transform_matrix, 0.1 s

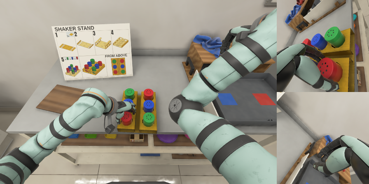R 513 -291 1133, 14 -1 -99, 99 -5 14, 12, tips 13 27 104, 17 52 106, 3 52 105. L 411 51 891, 0 0 -100, -65 76 0, 63, tips 13 -1 105, 18 -77 106, 3 -77 105. Base. Head 0 42. Camera 140 0 1368, 65 0 -76, 0 -100 0
right matrix: 0.056 0.989 0.136 0.513 0.998 -0.055 -0.012 -0.291 -0.004 0.136 -0.991 1.133; gripper: 0.012; thumb: 0.013 0.027 0.104; index: 0.017 0.052 0.106; middle: 0.003 0.052 0.105
left matrix: -0.758 -0.653 0.001 0.411 -0.653 0.758 -0.001 0.051 0.000 -0.002 -1.000 0.891; gripper: 0.063; thumb: 0.013 -0.001 0.105; index: 0.018 -0.077 0.106; middle: 0.003 -0.077 0.105
base: 0.000 0.000 0.000
head: -0.001 0.733

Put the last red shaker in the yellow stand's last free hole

right matrix: 0.056 0.989 0.135 0.513 0.998 -0.055 -0.012 -0.292 -0.005 0.135 -0.991 1.133; gripper: 0.013; thumb: 0.013 0.026 0.104; index: 0.017 0.052 0.105
left matrix: -0.758 -0.653 0.001 0.413 -0.653 0.758 -0.001 0.051 0.000 -0.001 -1.000 0.922; middle: 0.003 -0.078 0.105
